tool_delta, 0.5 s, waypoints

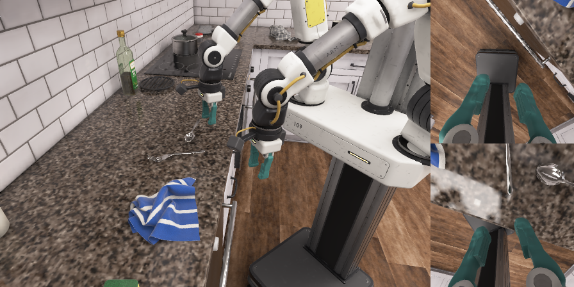R -18 414 761, -4 100 -1, -46 -1 89, 30. L 103 404 502, -5 100 0, -38 -1 93, 31. Camera 557, 0 56 83, 100 0 0

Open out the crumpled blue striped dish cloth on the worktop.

R579393571497510532500 L636479582496514553500
